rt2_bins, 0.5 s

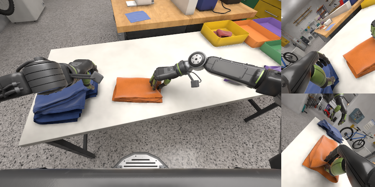R 464 -77 30, 1 26 -96, 4 96 26, 4, tips 13 35 125, 21 54 126, 3 54 126, -13 49 123, -27 49 109. L 416 193 142, 20 0 -98, -98 2 -20, 46, tips 15 -17 124, 21 -77 126, 4 -77 125, -13 -78 121, -27 -79 110. Base. Head 0 55. Camera 94 0 509, 57 0 -82, 0 -100 0

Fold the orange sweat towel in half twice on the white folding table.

0 128 126 127 121 129 128 255 128 127 128 128 130 129 128 128 128 128 128 128 128 129 128 128 128 128 128 128 128 133 128 128 128 128 128 128 128 128 128 128 128 128 128 128 128 128 128 128 128 128
